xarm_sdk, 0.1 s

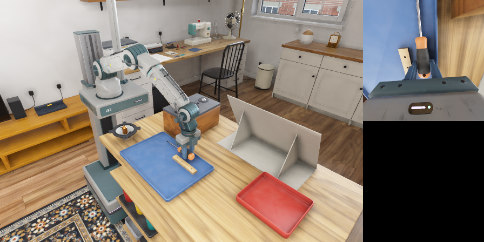R 714 88 30, -1 0 -100, 0 100 0, 32. Base. Camera 1314 -453 718, -65 54 -53, 64 77 0
arm.set_servo_cartesian([713.5, 87.8, 30.0, 179.8, -0.4, 179.8])
arm.set_gripper_position(246)
base.move(0.0, 0.0, 0.0)

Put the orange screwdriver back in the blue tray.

arm.set_servo_cartesian([714.8, 87.8, 19.3, 179.8, -0.2, 179.8])
arm.set_gripper_position(218)
